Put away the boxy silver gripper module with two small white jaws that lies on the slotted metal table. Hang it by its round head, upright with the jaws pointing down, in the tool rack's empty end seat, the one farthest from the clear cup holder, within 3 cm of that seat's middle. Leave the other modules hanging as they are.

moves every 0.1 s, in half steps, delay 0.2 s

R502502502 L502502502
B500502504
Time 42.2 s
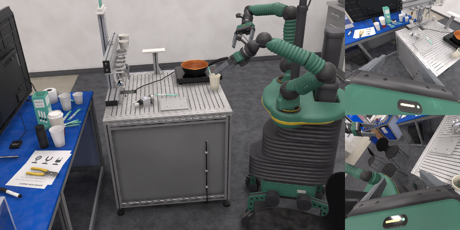C528 R598671797470562427427535559110e667625787 L550665673433565536559517579110e663656626

B499507516
B498514531
R501504492 L501506492 B498520544
B497526556
B496530565
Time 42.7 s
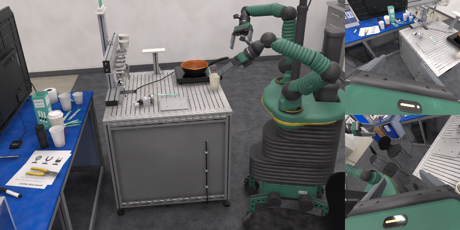C528 R593672790475561425423535554110e664625783 L554665662431565531553517583110e667656623

B495531570
B495531571
B495530569
B496528563
B497524553
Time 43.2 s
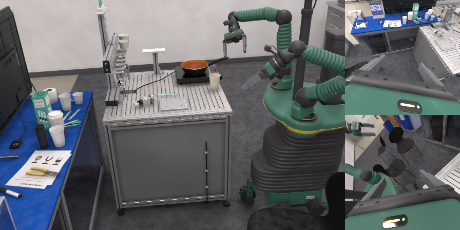C528 R580672750495562422412535534110e651625764 L574665617425565513531517594110e692656609

B498518541
B498512526
B500505512
B505499510
B512495521
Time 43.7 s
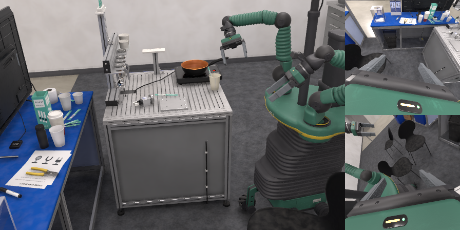C528 R578672724507562422408535520110e644625748 L592665592424565502516516597110e713656603

B521492536
B529489549
B535488560
B540487567
B542486570
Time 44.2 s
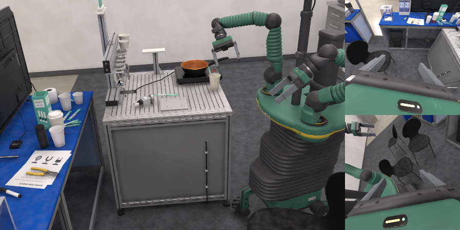C528 R564672714516562423407535508110e630625746 L595665585424565492504517598110e714656609

B541486571
B539487567
B535489559
B528491549
B520493535
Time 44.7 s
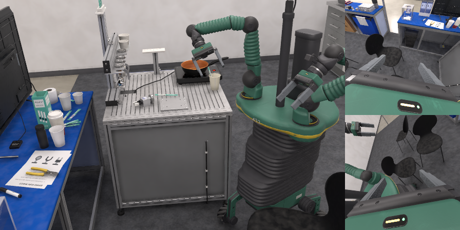C528 R541672686536562430408535484110e597625733 L604664569429565473478517596110e713656622

B512495520
hold
hold
hold
hold
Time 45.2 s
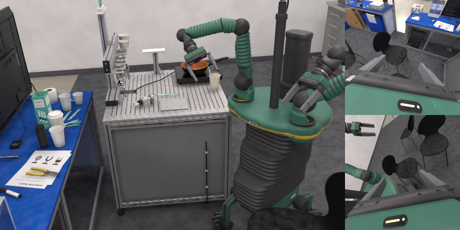C528 R534672675542562434410535475110e584625725 L608665564432565466470517594110e712656628

hold
hold
hold
hold
hold
R492506514498498502500 L500502502
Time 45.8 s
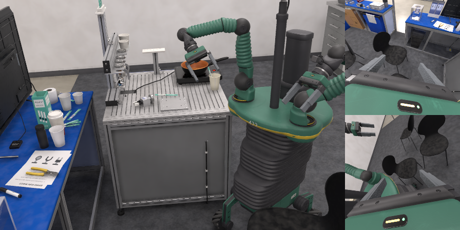C528 R535672675542562433409535476110e584625726 L608665564432565466470517594110e711656628

R481512530497498509500
R461524557496496515500
R446534578495492521500
R433542595495490527500
R426546602496488533500
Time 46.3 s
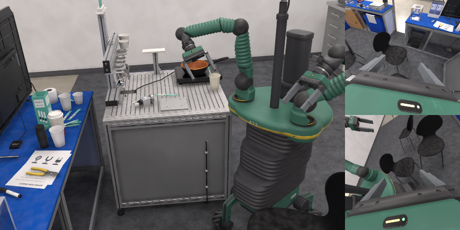C528 R529674683539564433408527473110e582625725 L608664564432565466470517594110e711655628

R423548606496488537500
R423550606498488539500
R422552604499488541500
R420552605501486544500
R420552605504486548500
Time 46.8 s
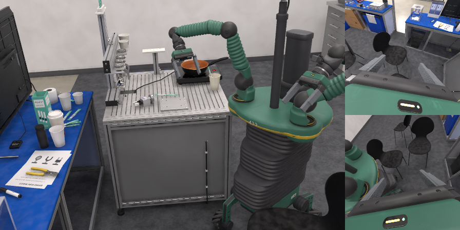C528 R510684709525571434407497462110e567629724 L608664564432565466470517594110e711656628

R420552605504484550500
R420554603507482554500
R416556604511482555494
R416558602516480558500
R416558602519478562495
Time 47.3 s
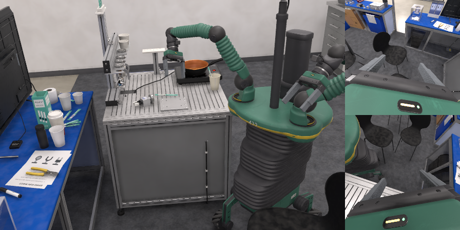C528 R490696736501579438424461448107e552635731 L608664564432565467470517594110e711656628

R416560600523476563500
R413560598527474564493
R413564596533472565500
R414566592540468566493
R419568583545464563500
